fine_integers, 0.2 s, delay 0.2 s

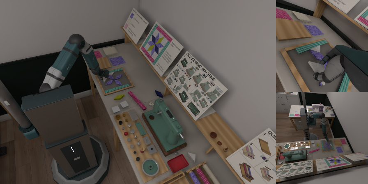R 381 -428 65, 16 7 -98, 36 -93 0, 19, tips 15 22 124, 15 68 125, 7 44 69. Base. Camera -788 -116 1247, 57 -34 -75, -44 -90 7
38102,-42799,6520,-30410,-5700,-2640,1939,1516,2150,12426,1492,6806,12539,652,4372,6915,0,0,0

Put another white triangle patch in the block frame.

38035,-42723,4192,-30392,-5724,-2678,466,1533,2534,12389,1535,6342,12447,642,4370,6970,3,0,-2
